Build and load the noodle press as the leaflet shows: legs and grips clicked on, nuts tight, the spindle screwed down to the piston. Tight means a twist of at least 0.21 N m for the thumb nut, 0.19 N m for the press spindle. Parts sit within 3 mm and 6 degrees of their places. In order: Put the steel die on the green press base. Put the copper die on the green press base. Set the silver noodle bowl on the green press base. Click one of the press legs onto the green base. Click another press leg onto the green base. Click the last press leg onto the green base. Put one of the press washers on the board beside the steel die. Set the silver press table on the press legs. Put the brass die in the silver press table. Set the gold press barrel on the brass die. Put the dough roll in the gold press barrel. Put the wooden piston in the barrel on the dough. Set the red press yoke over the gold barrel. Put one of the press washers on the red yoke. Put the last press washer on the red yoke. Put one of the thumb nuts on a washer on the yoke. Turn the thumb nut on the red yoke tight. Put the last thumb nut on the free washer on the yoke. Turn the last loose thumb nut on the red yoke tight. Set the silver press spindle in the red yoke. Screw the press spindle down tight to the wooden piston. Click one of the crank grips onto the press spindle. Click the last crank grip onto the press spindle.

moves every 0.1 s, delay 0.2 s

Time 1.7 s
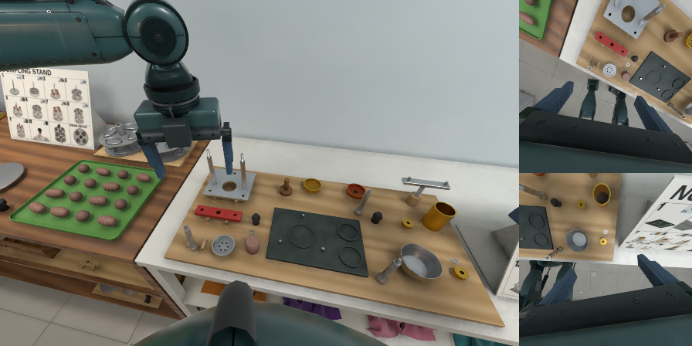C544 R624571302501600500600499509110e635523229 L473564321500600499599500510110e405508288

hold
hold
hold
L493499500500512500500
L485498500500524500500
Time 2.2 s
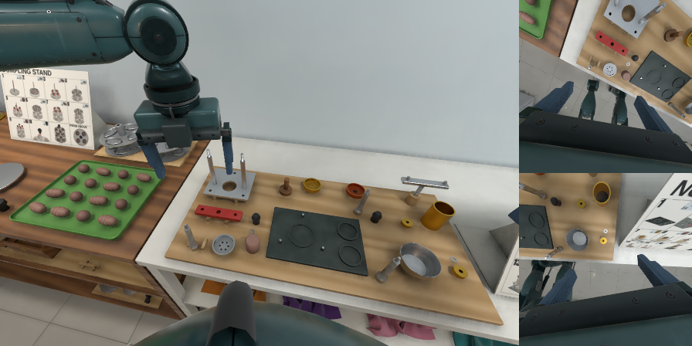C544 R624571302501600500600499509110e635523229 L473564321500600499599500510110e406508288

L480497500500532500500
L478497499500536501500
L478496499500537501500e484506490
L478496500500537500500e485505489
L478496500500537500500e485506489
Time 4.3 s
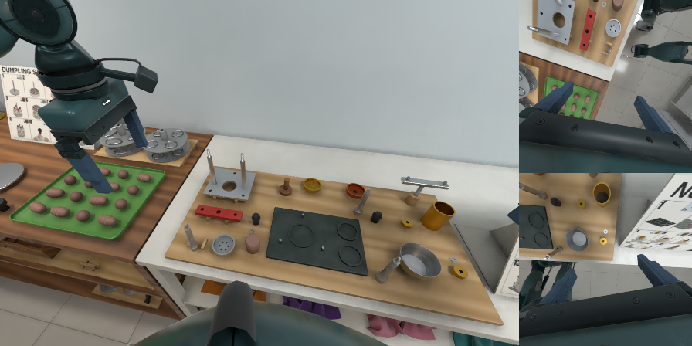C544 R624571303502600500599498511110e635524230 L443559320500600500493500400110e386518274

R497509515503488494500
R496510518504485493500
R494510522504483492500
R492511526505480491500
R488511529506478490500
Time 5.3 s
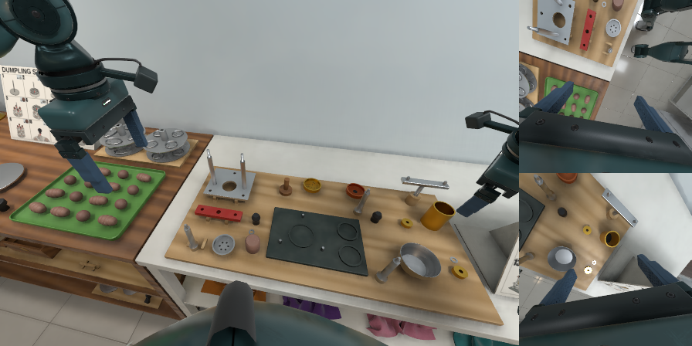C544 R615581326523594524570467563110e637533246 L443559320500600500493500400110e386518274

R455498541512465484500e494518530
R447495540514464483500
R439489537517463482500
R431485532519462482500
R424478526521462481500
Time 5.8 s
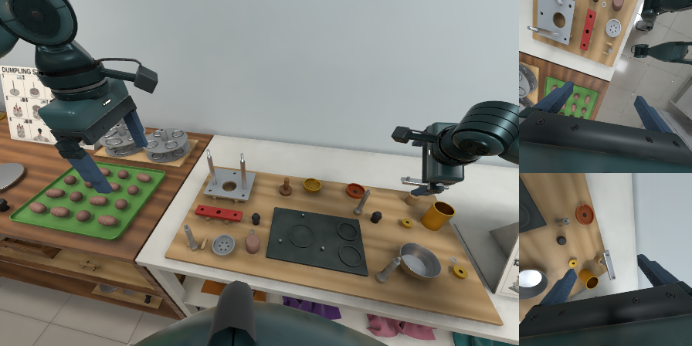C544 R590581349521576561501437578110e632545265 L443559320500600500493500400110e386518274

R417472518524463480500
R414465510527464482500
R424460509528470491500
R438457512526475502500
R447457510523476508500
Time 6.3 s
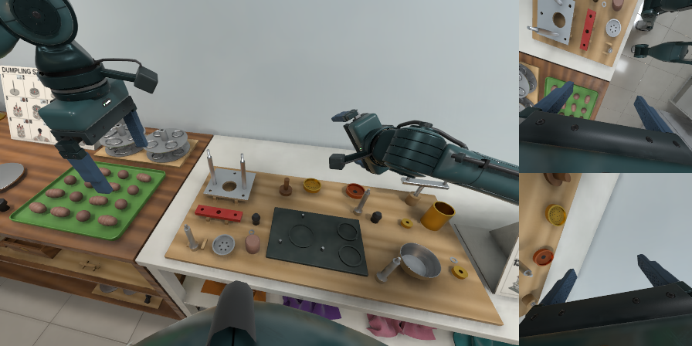C544 R548566360488539591438425524110e622555281 L443559320500600500493500400110e386518274

R450458503521474508500e493500508
R450461494520473506500e495497508
R446462485521471504500e491498512
R439464475521469502500e484500518
R433468465521467499500e479498523
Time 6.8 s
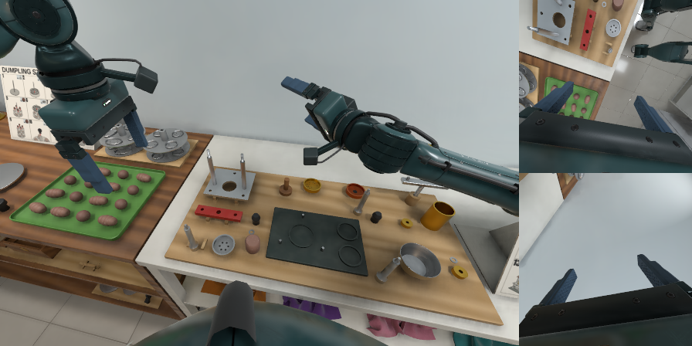C544 R518544361443498582449422463110e616556287 L443559320500600500493500400110e386519274

R432477455522466496500e474496526
R435487448521465492500
R441499444520466488500
R449509443520467486500e470491523
R458521444519468483500e469491521
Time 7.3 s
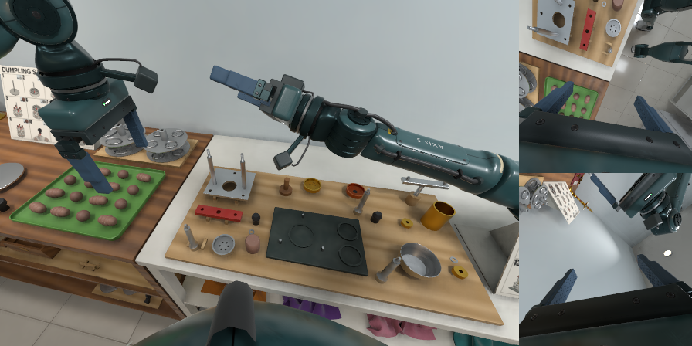C544 R483531339406482528484450415110e603553301 L443559320500600500493500400110e386518274

R467531449518471480500e470487519
R475537455518474477500e469483518
R484541462518476476500e469482516
R492544470518478475500e471484513
R499544479518481474500e471482511
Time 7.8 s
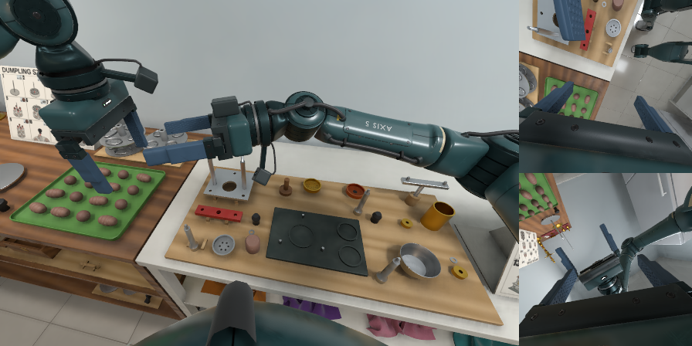C544 R463546311405517474523482404110e586546311 L443559320500600500493500400110e386519274

R504543487518484473500e473482509
R509541495517486473500e474483507
R512536502516489475500e474482506
R515531507516491476500e477482504
R516525511516493476500e476486503
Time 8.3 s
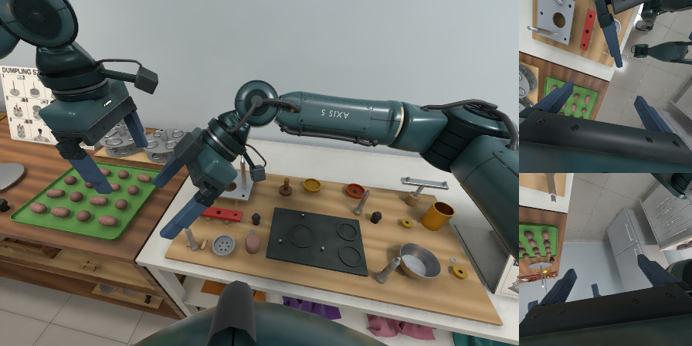C544 R464570303437568462548495412110e572539315 L443560320500600500493500400110e386519274

R516519514515494478500e477487502
R516515515514496480500e480487501
R516511515513497482500e482488500
R514507515512498484500e485487499
R512504514511499486500e487491499
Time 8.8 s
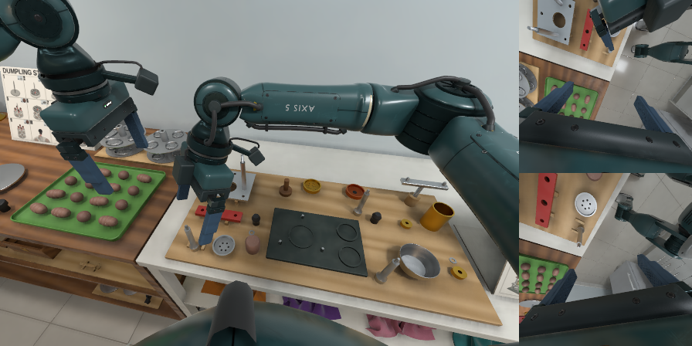C544 R473581310474594480555497417110e561531316 L443560320500600500493500400110e386519274

R511501513510499488500e489492499
R509500511508499491500e491494499
R507500508506500493500e493495499
R505500506504500495500e495495499
R502500503502500497500e496499500
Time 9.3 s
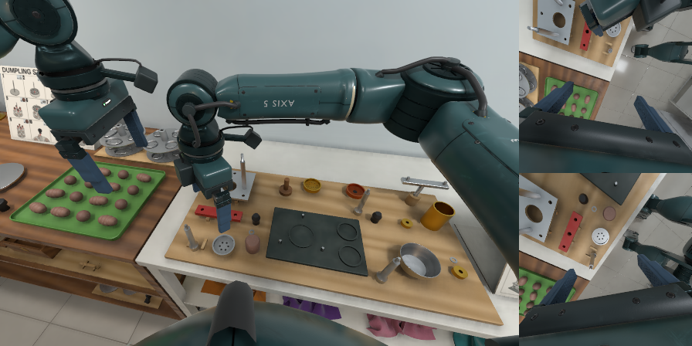C544 R479581317496600497557500418110e555526316 L443559320500600500493500400110e386518274

R501500501e498500500
R500500500e499500500
hold
hold
hold
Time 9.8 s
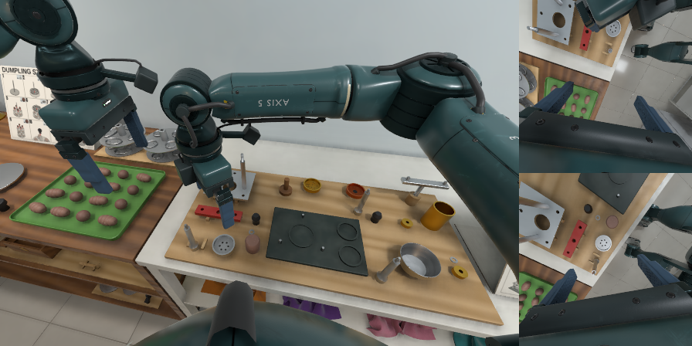C544 R480581318500600500556500417110e554526315 L443559320500600500493500400110e386518274

hold
R500517500500500500464
R500534500
R500546499
R500549499
R500550499501500500500
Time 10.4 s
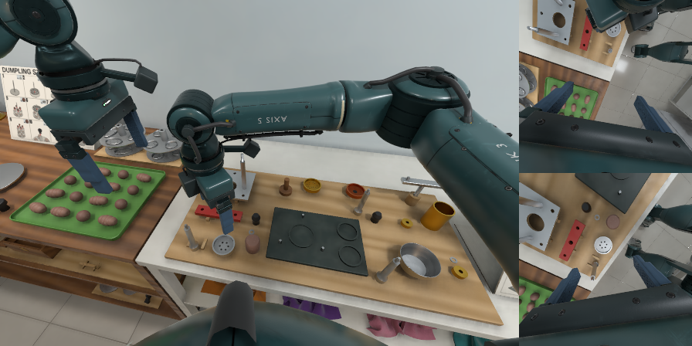C544 R480594318500600499556499417087e554532316 L443559320500600500493500400110e386518274

R500548500
R500541500
R500530500
R500516499
R500505500
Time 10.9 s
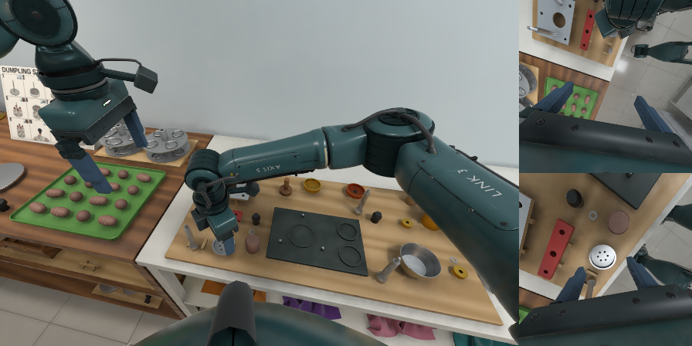C544 R480617318501600500556500417074e552545315 L443559320500600500493500400110e386518274

hold
hold
R499508503
R499516506
R499519505
R500516502
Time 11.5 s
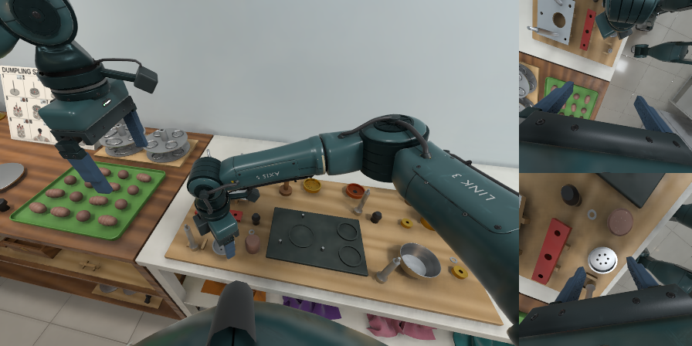C544 R480621319501600500556500417074e551547315 L443559320500600500493500400110e386518274

R500510500
R500503500
hold
R500500500500500500476
R500500500
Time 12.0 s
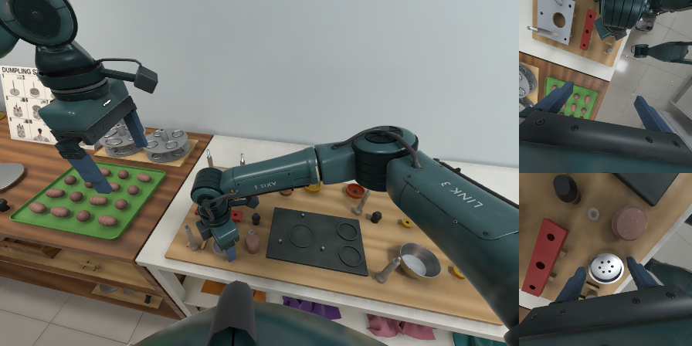C544 R480626320501600500556500417074e551550315 L443559320500600500493500400110e386518274

hold
hold
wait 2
R500499500
R500493500500500500490
R500487500
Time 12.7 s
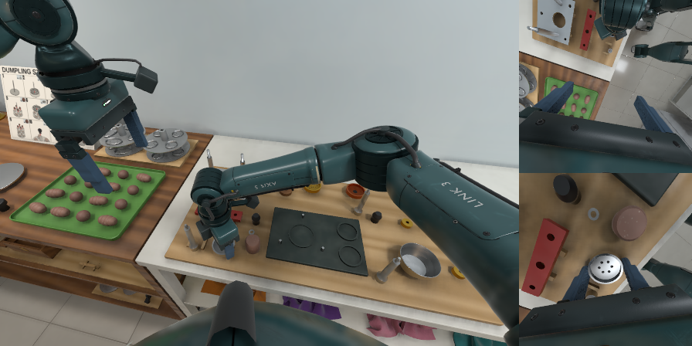C544 R480626320501600500556500417058e551550315 L443559320500600500493500400110e386518274

R500485500
R501487501
R500492501
hold
hold
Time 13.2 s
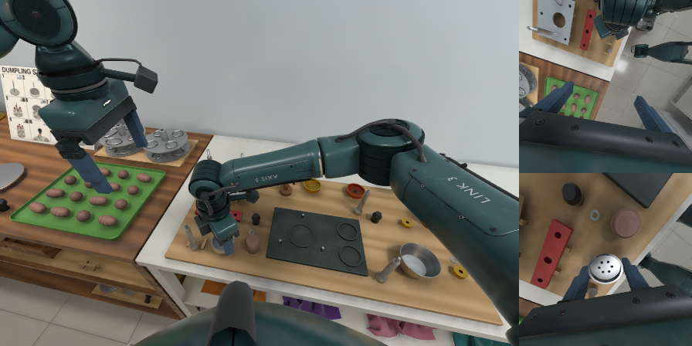C544 R480620320501600500556500417058e552546315 L443559320500600500493500400110e386518274

hold
R505482499500499501500
R514467498500497501500
R530471498500492501500
R545486497499487501500
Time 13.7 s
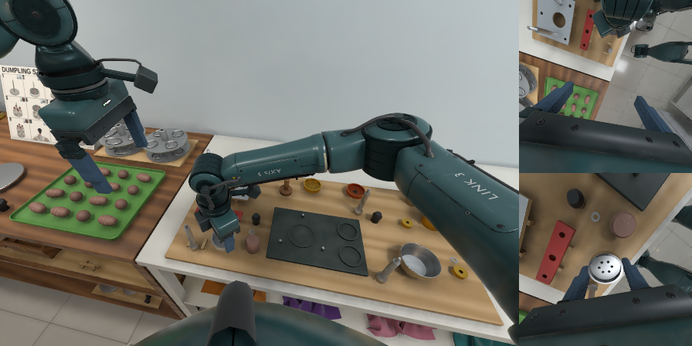C544 R482613319500600500558501419058e555542316 L443559320500600500493500400110e386518274

R553497496499485501500
R555504495499484501500
R556507494499484500500
R556507494498485500500e553498482
R555506495498485501500e551496478
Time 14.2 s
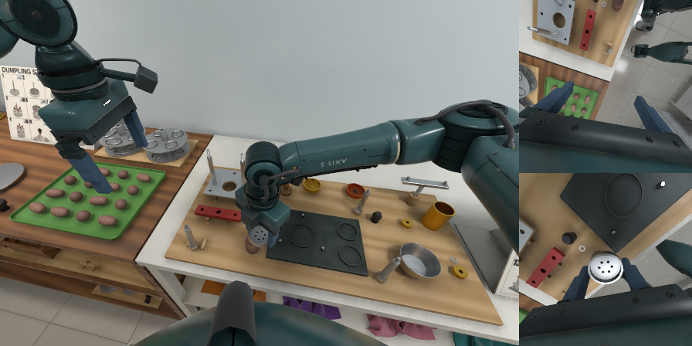C544 R509611317497600499578502437058e583540312 L443559320500600500493500400110e386518274

R555507495499484501500e549497474
R555507495499484500500e548499470
R555506495498485500500e544498467
R555506495498485500500e541497464
R553506494498485501500
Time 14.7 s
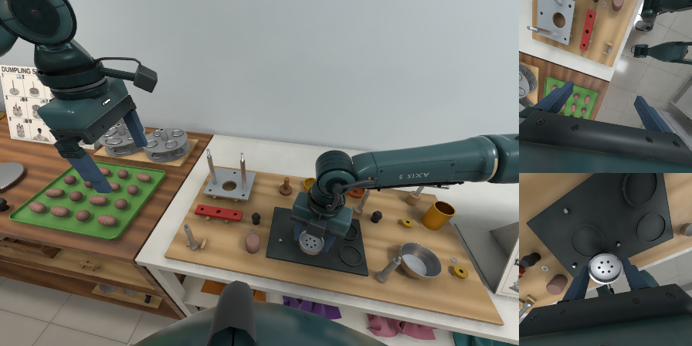C544 R539614314497600496592502462058e610538297 L443559320500600500493500400110e386518274

R544507495499487500500
R532507497499491500500
R517504499499495500500
hold
hold
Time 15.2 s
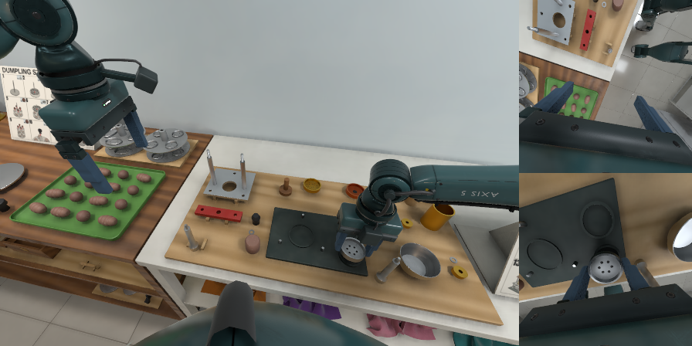C544 R559618312496600493598502481058e623539282 L443559320500600500493500400110e386518274

hold
hold
R499504500501500499500
R498508500502500499500
R498508499
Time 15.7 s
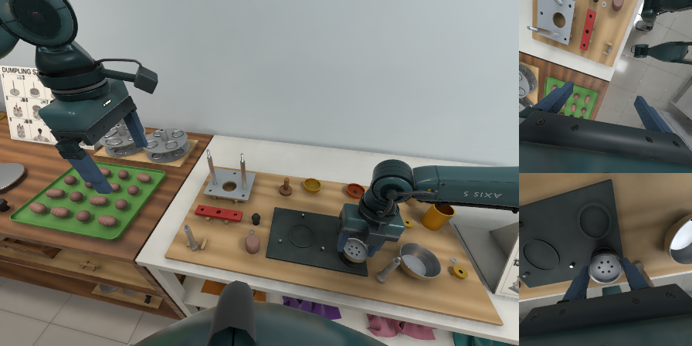C544 R559619312497600494598502481058e623539283 L443559320500600500493500400110e386518274

R499506500
R500503501
R501502502
R501501502
R501502501
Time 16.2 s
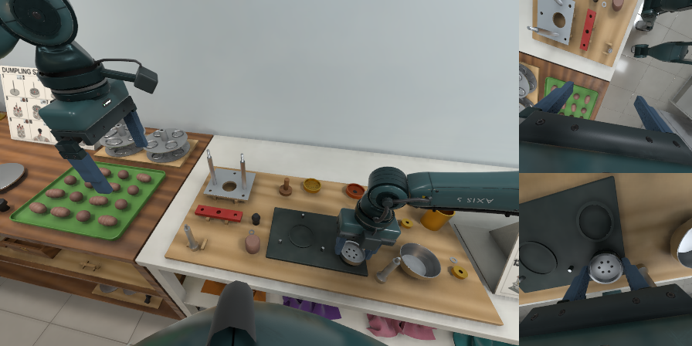C544 R559622313498600495598501481058e622540284 L443559320500600500493500400110e386518274

R500502501502500499500
R500502500503500498500
R500502499504500498500
R500503499504500498500
R500502499503500499500
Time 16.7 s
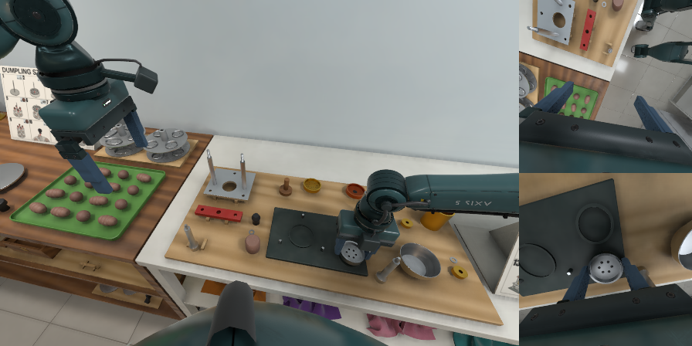C544 R559623313500600499598500481058e622541284 L443559320500600500493500400110e386518274

hold
hold
R499501500500500500514
R499501500500500500508
hold
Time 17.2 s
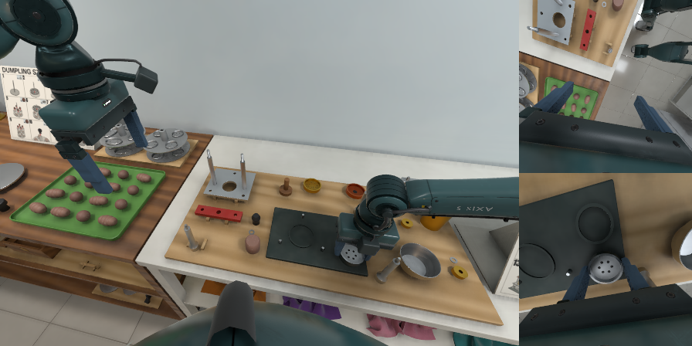C544 R559624313501600502598500481059e622541284 L443559320500600500493500400110e386518274

hold
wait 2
R502484503
R504470509
R510474523
R516486536499500500508e498492504
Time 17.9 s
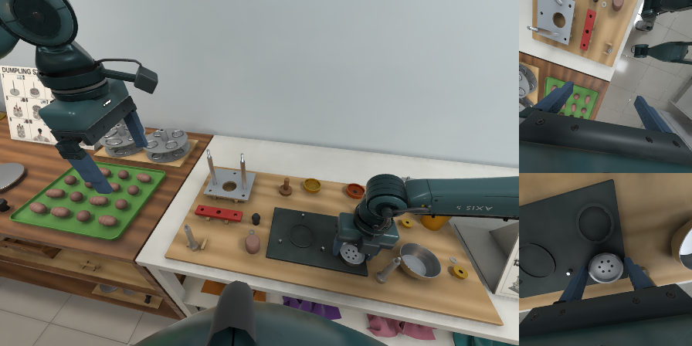C544 R559619314501600502598500481066e623539283 L443559320500600500493500400110e386518274

R519496544e494494508
R520500546
R520502546
R520502545500500500500
R519502545
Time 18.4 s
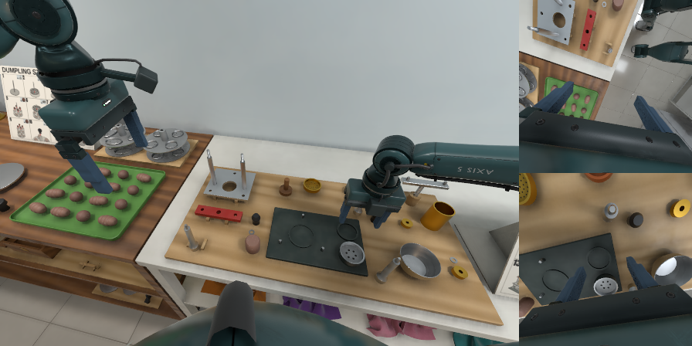C544 R569614334500600501598500481074e620537287 L443559320500600500493500400110e386518274

R518502546
R516502547500500500500
R512502545
R507506534
R504510521501500500500
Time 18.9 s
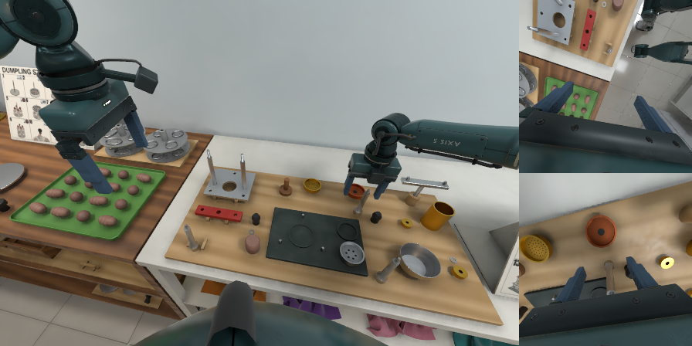C544 R578615359500600500598500481074e610539297 L443559320500600500493500400110e386518274

R502508510
hold
hold
hold
R502508500
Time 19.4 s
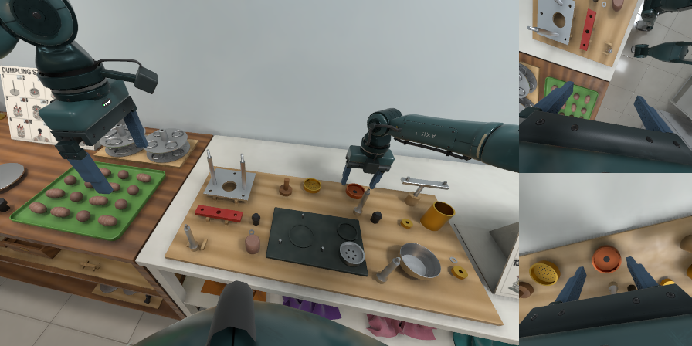C544 R580618367500600500598500481074e606542300 L443559320500600500493500400110e386518274

R503517500501500500500e498505502
R502519500e497505502
R500515501
R500509500
hold
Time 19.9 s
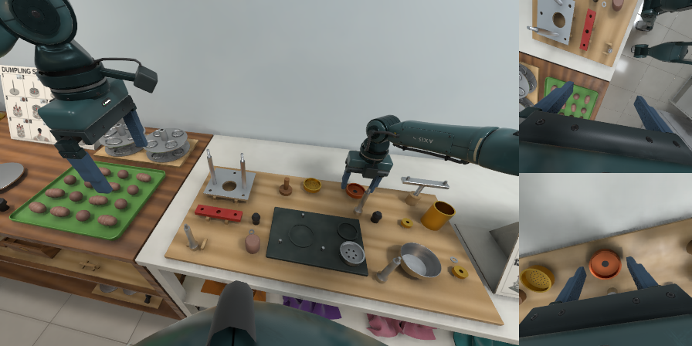C544 R581624367500600501598500481074e605544301 L443559320500600500493500400110e386518274

R500500500
R499500500500500500476
hold
R500500500
hold
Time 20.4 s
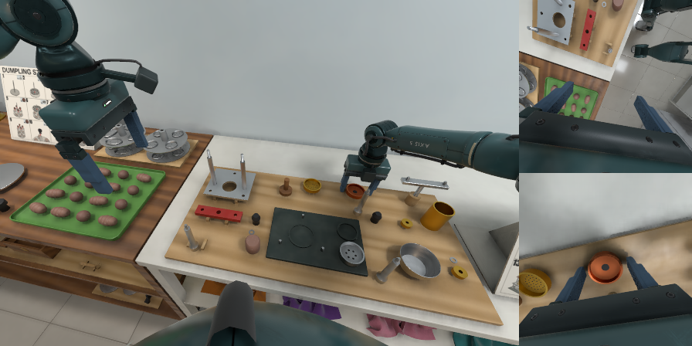C544 R580626367500600501598500481069e605544301 L443559320500600500493500400110e386519274

hold
hold
R500499500
R500493500500500500490
R500487500
R500485500
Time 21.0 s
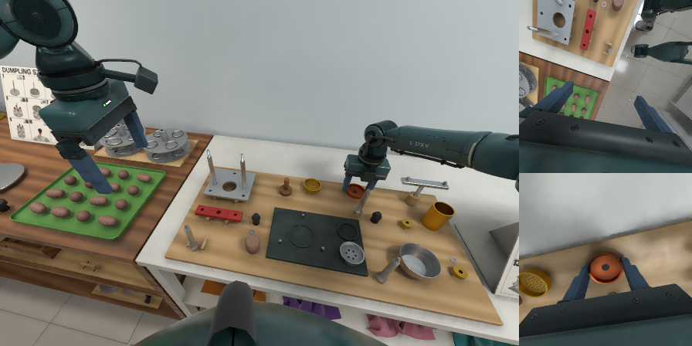C544 R581625367500600501598500481058e605544301 L443559320500600500493500400110e386518274

R500487500
R500492500
R500496500
hold
hold
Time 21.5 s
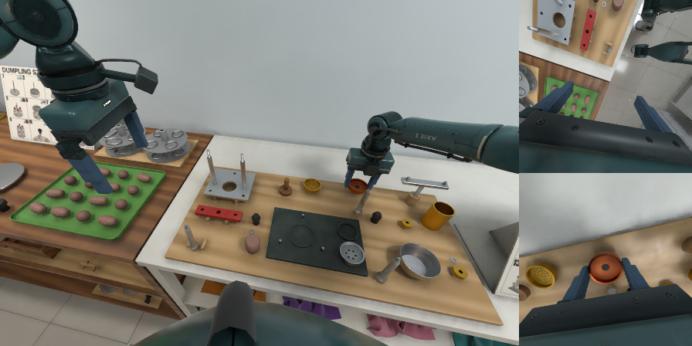C544 R580620367500600501598500481058e606542300 L443559320500600500493500400110e386519274

R500481500
R499462499
R497450494
R493450485499500500500
R487459472498500500500
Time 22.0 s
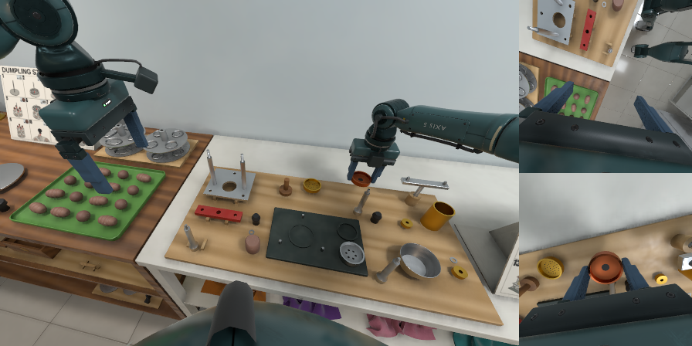C544 R580607366500600502598500481058e609536298 L443559320500600500493500400110e386518274

R481472460497500500500
R478486453496500500500e515492484
R477498451496500501500e513495485
R477513452496500501500
R479525456
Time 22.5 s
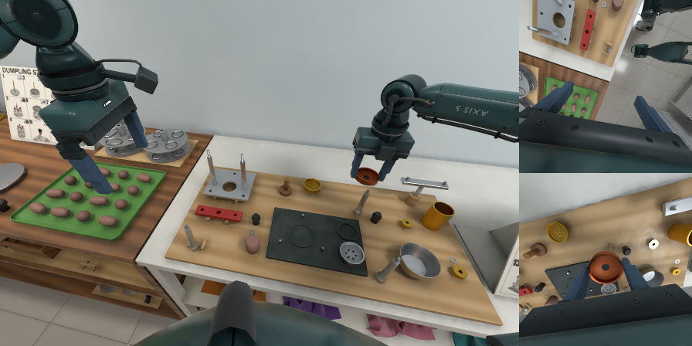C544 R570594345500600497598500482058e617530290 L443559320500600500493500400110e386518274

R484538466497500500500
R489546477
R494543488
R498534495500500501500
R500518499
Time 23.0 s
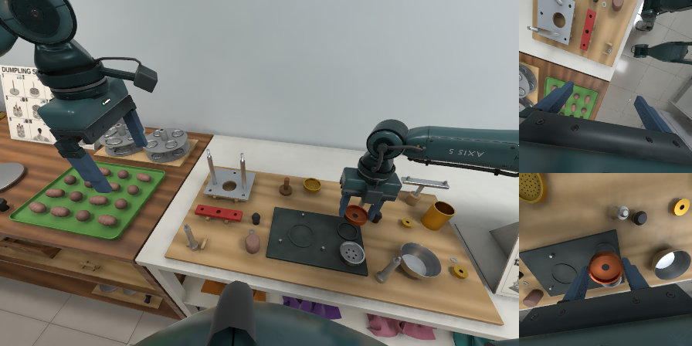C544 R563613330499600493598499482058e619536289 L443559320500600500493500400110e386518274

R500506500
hold
hold
R500504500
R500508500
R500509500501500500500e498501502
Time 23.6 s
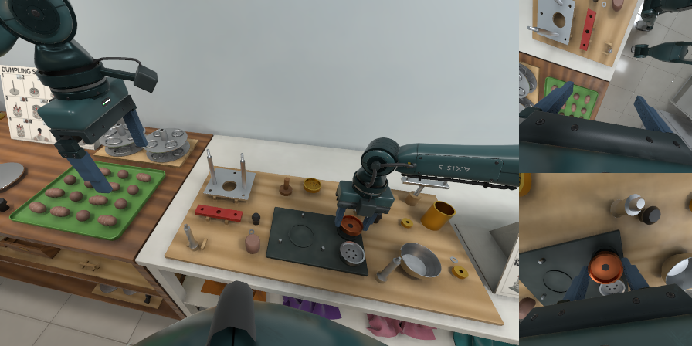C544 R562618329499600494598500482058e618538289 L443559320500600500493500400110e386518274

R500506500e499500501
R500503501e499500501
R500502502e499501501
R500501502e499501501
R500502501e499501501
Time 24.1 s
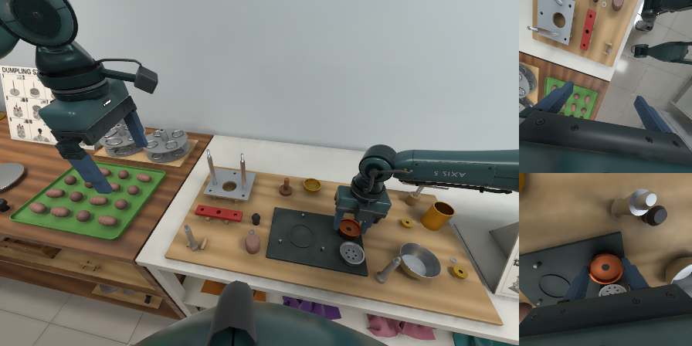C544 R563622330499600495598500481058e617540290 L443559320500600500493500400110e386518274

R500502501501500500500e500500500
R500502500503500500500e502499498
R500502500505501499500
R500502499505501499500
hold
